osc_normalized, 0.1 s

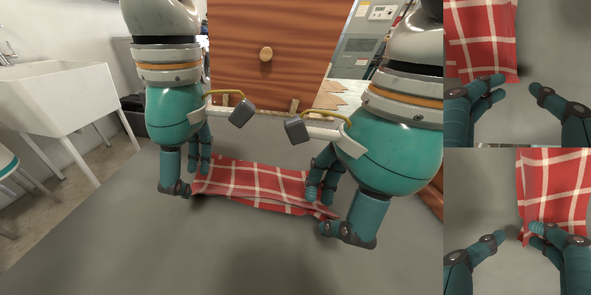R 315 -126 44, 0 0 -100, 98 -19 0, 30, tips 0 -24 145, 12 23 147, -12 23 147. L 347 68 57, 0 0 -100, -99 16 0, 31, tips 0 24 146, 12 -23 146, -12 -23 147. Base. Head 5 38. Camera 194 7 240, 79 7 -62, 9 -100 0

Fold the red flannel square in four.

[0.008, 0.008, 0.033, 0.000, 0.000, -0.040, 0.52, 0.000, 0.000, 0.000, 0.000, 0.000, 0.000, 0.000, 0.000, 0.000, 0.036, 0.045, 0.025, 0.000, 0.000, 0.000, 0.52, 0.000, 0.000, 0.000, 0.000, 0.000, 0.000, 0.000, 0.000, 0.000, 0.000, 0.000, 0.000, 0.000, 0.000]
